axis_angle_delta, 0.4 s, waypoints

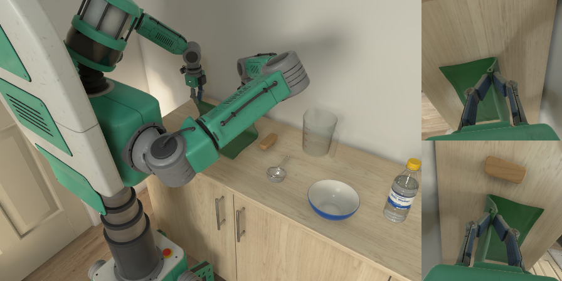R 567 -148 103, 3 0 -100, -100 -4 -3, 8. L 554 114 105, 3 0 -100, 100 4 4, 6. Base. Camera -371 -771 837, 60 54 -60, 63 -78 -7

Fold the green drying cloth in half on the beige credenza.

right position: -8.1 -0.1 -3.2; rotation: -0.31 -0.95 0.05 0.6; gripper: 0.7
left position: -8.2 -0.1 -3.3; rotation: -0.19 -0.79 0.59 0.8; gripper: 0.3
base: 0.0 0.0 0.0
